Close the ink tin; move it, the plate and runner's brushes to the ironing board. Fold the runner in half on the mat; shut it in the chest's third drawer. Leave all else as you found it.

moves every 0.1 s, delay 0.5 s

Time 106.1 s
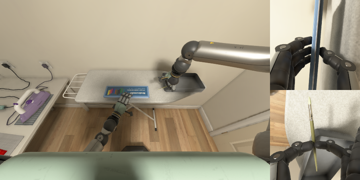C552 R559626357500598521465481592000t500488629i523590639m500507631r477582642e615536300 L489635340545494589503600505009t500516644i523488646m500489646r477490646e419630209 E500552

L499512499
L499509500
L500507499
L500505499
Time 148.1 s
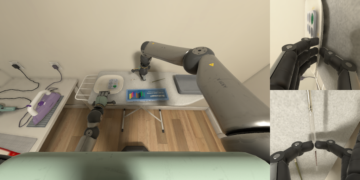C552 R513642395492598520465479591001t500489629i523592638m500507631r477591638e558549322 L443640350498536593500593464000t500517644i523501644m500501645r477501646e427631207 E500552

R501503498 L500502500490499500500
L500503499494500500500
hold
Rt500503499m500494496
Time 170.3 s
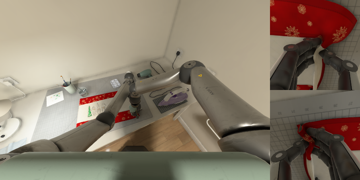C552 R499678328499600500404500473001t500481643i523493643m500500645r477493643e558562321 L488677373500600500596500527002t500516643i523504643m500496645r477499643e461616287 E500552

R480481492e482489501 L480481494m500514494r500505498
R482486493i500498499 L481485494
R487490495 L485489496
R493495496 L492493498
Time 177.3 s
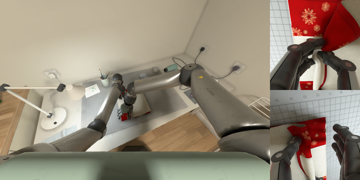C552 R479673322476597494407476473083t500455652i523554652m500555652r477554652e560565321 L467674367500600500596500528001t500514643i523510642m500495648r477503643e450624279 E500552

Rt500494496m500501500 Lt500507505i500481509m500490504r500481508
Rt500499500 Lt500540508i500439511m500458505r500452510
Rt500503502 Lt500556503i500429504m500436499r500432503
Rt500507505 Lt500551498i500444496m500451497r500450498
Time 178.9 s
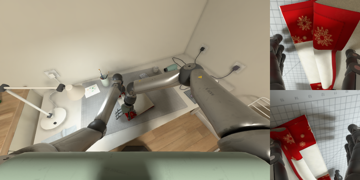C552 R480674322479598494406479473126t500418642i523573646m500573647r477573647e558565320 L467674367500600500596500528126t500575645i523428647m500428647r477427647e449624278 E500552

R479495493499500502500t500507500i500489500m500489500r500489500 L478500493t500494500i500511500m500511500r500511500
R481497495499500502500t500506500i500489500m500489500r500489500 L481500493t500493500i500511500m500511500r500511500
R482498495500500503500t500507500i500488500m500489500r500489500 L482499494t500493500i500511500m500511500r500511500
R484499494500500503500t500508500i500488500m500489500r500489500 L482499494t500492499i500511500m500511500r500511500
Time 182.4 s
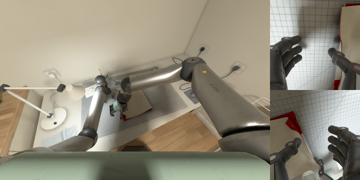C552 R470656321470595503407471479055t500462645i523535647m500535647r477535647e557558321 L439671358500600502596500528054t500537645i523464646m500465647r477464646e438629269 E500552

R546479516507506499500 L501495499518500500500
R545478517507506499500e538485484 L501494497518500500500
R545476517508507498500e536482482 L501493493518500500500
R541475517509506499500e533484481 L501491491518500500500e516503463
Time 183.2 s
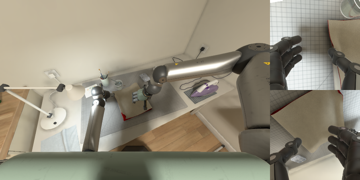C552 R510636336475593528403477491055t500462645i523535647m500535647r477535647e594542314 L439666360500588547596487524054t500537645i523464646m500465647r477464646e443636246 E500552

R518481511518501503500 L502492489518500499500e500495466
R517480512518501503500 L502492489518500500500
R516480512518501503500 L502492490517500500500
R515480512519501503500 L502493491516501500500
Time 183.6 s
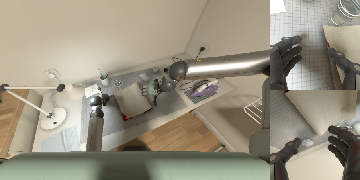C552 R525626344477586546403477494055t500462645i523535647m500535647r477535647e608537305 L440662356499573568596482520054t500537645i523464646m500465647r477464646e452636230 E500552

R515480512519502504500 L501495493513500500500
R515479512518502504500 L500496495509500500500
R515479512518501503500e520529464 L500497497505500500500
R515479513519501503500e515533469 Le500499498
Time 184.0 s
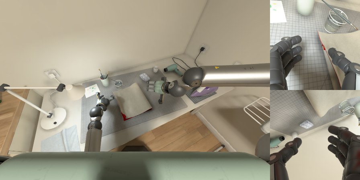C552 R532618350474570567404475489055t500462645i523535647m500535647r477535647e621540295 L441658353499553585596478515054t500537645i523464646m500465647r477464646e453634215 E500552

R515479513519501504500e508530478
R515479513518501504500
R512483511515501503500
R507488507511501502500
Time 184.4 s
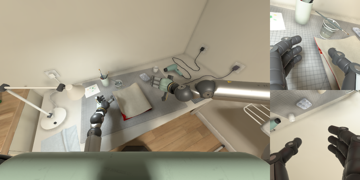C552 R539609356473548583405474485055t500462645i523535647m500535647r477535647e632549281 L441656351499538592596476511054t500537645i523464646m500465647r477464646e453632207 E500552

R501493503506500501500
hold
hold
R499499499501500500500
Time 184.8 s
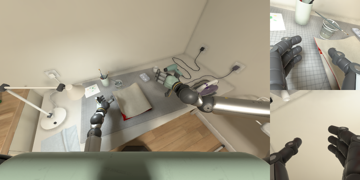C552 R546600362474525593406474480055t500462645i523535647m500535647r477535647e637560271 L442656351499537593596476511054t500537645i523464646m500465647r477464646e453632207 E500552

hold
hold
hold
hold
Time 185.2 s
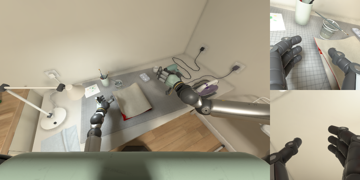C552 R548598364474518595406474479055t500462645i523535647m500535647r477535647e637562271 L442656351499537593596476511054t500537645i523464646m500465647r477464646e453632207 E500552

R497499498 L498500499
L497500499
R498499499
hold
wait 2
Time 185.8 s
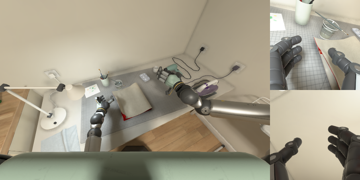C552 R548598364474517595406474479055t500462645i523535647m500535647r477535647e637563271 L442656351499537593596476511054t500537645i523464646m500465647r477464646e453632207 E500552

Re500502499
Re501509494
Re501515491
Re501515490
Re500514491
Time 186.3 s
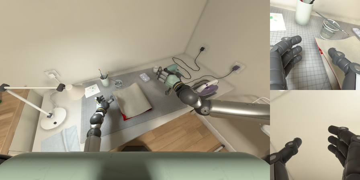C552 R547598364474517595406474478055t500462645i523535647m500535647r477535647e636563272 L441656350499537593596476511054t500537645i523464646m500465647r477464646e453632207 E500552

Re500515490
Re499515491
Re499515491
Re498515492
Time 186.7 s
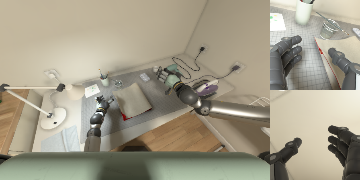C552 R547598364474517595406474479055t500462645i523535647m500535647r477535647e637567269 L441656351499537593596476511054t500537645i523464646m500465647r477464646e453632207 E500552

Re498516491
Re497517490
Re496517490
Re495518490
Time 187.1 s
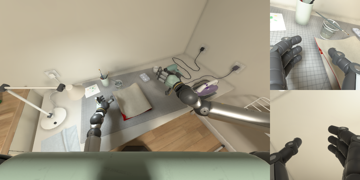C552 R547598364474517595406475478055t500462645i523535647m500535647r477535647e637573265 L441656351499537593596476511054t500537645i523464646m500465647r477464646e453632207 E500552

Re495519489
R500499499e493521488
Re492522488
Re489524488
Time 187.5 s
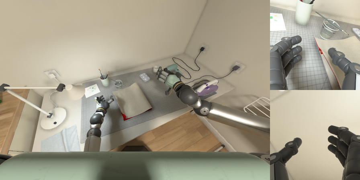C552 R547598364473517595406475478055t500462645i523535647m500535647r477535647e636580261 L441656351499537593596476511054t500537645i523464646m500465647r477464646e453632207 E500552

Re488525487
Re485527486
Re482529486
R499499499500501500500e479531485
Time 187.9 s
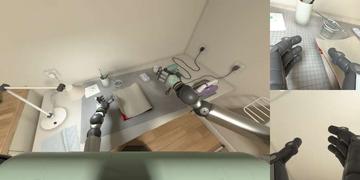C552 R547598364473517595406475478055t500462645i523535647m500535647r477535647e634588256 L441656351499537593596476511054t500537645i523464646m500465647r477464646e453632207 E500552

Re476531485
R499499499e473531485
R500499499e470532486
Re467531487
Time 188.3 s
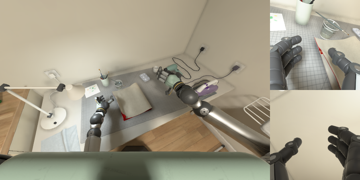C552 R547598364473517595406475478055t500462645i523535647m500535647r477535647e629598250 L441656351499537593596476511054t500537645i523464646m500465647r477464646e453632207 E500552

Re463529489
Re459527490
Re457526492
Re456523494
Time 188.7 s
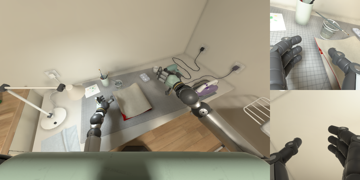C552 R547598364474517595406475479055t500462645i523535647m500535647r477535647e619612243 L441656351499537593596476511054t500537645i523464646m500465647r477464646e453632207 E500552

Re457519497
Re472511499
hold
hold
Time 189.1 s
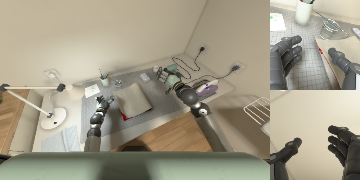C552 R547598364474517595406475479055t500462645i523535647m500535647r477535647e603624238 L441656351499537593596476511054t500537645i523464646m500465647r477464646e453632207 E500552

L500499500500509520500t500498500i500502500m500502500r500502500
L500499500500517541500t500495500i500505500m500506500r500505500
L499500499500520549500t500491500i500509500m500509500r500509500
L499500499500520549500t500490500i500510500m500505500r500510500
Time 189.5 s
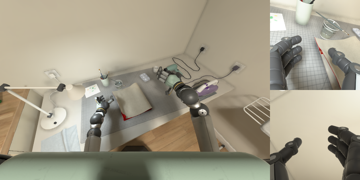C552 R547598364474517595406475479055t500462645i523535647m500535647r477535647e587632236 L441656351499537593596476511054t500537645i523464646m500465647r477464646e453632207 E500552

L499499499500520550500t500495500i500505500m500505500r500505500
L501499499500519546500t500495500i500504500m500505500r500504500
R500500499 L506499496499514531500t500496499m500504499
L512500492497510515500t500499500i500501500m500501500r500501500
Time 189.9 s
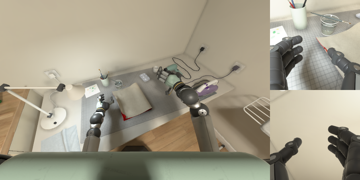C552 R547598364474517595406475479055t500462645i523535647m500535647r477535647e587632236 L441656351499537593599514495049t500535645i523467647m500468647r477467647e447632206 E500552

L521500488494509509500t500498500i500501500m500502500r500501500
L527501485492510509500t500493498i500504499m500504499r500504499
L530501484492511510500t500499500i500501500m500501500r500501500
R500499499 L531501484492512511500m500499500
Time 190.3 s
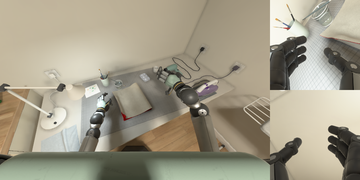C552 R547598364474517595406475479055t500462645i523535647m500535647r477535647e587632236 L442656351499538593562573471034t500527645i523475647m500475647r477475647e434632207 E500552

L531501484492512511500t500503501
L530501484492512510500
L530501484491512510500i500499500
L530501484491512511500
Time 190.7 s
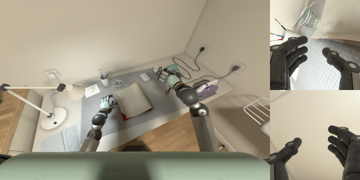C552 R547598364474517595406475479055t500462645i523535647m500535647r477535647e587632236 L452657345506547588545578456027t500523644i523477646m500478646r477477646e431631205 E500552

L530501485492512511500
L531501485492512511500
L530500485492511510500e504507526
L530502485491511510500
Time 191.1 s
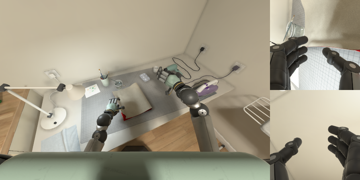C552 R547598364474517595406475479055t500462645i523535647m500535647r477535647e587632236 L465658338513559580523577440031t500525644i523477646m500476646r477477646e432632205 E500552

L524507487492510509500
L519512489494508507500
L510519493497504504500
L501522497499501502500
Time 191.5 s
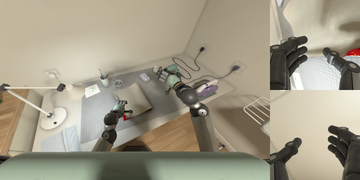C552 R547598364474517595406475479055t500462645i523535647m500535647r477535647e587632236 L479659332516570569499570429031t500525645i523476646m500476646r477477646e435633210 E500552

L495521496
L490516495
L486509493
L483502492
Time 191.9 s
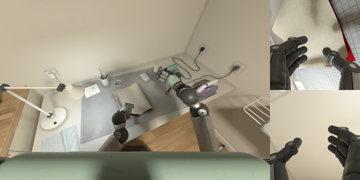C552 R547598364474517595406475479055t500462645i523535647m500535647r477535647e587632236 L488663326516579560481562424031t500525645i523476646m500476646r477477646e435636222 E500552

L482500491
L481500490
L481499491
L482499491
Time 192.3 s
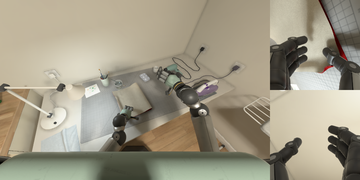C552 R547598364474517595406475479055t500462645i523535647m500535647r477535647e587632236 L486671325515579559480561423031t500525645i523476646m500476646r477477646e435635216 E500552

L482499491
L482498491
L482490492
L482482493
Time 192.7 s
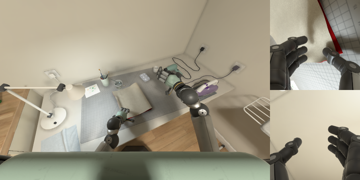C552 R547598364474517595406475479055t500462645i523535647m500535647r477535647e587632236 L478672322515579559480561423031t500525645i523476646m500476646r477477646e431633209 E500552

L481478500503499499500
L480479510506497499500
L479483524511494499500
L478487535514492498500e503503507
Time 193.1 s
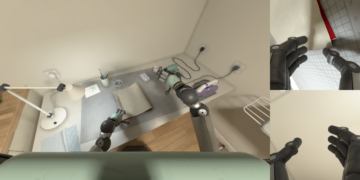C552 R547598364474517595406475479055t500462645i523535647m500535647r477535647e587632236 L471671318515579559480561424031t500525645i523476646m500476646r477477646e427630202 E500552

L477489540516491498500e505505510
L477489540516491498500e504506513
L478489539516492498500e504507515
L478489538516492498500
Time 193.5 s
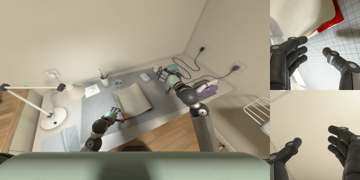C552 R547598364474517595406475479055t500462645i523535647m500535647r477535647e587632236 L462662321514575565483566427031t500525645i523476646m500476646r477477646e424627198 E500552

L482491531513493498500
L488493522510495499500
L494497510
L497498502502499500500
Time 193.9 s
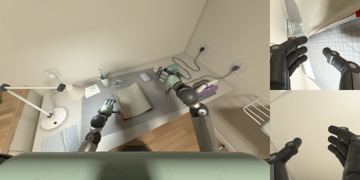C552 R547598364474517595406475479055t500462645i523535647m500535647r477535647e587632236 L452657338506558581494582442031t500525645i523476646m500476646r477477646e425630203 E500552

hold
hold
hold
hold
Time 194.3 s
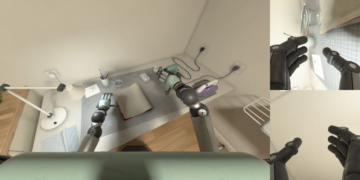C552 R547598364474517595406475479055t500462645i523535647m500535647r477535647e587632236 L445654350500543590500590457031t500525645i523476646m500476646r477477646e427632209 E500552

L501500500
hold
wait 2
B497500503
B489499511
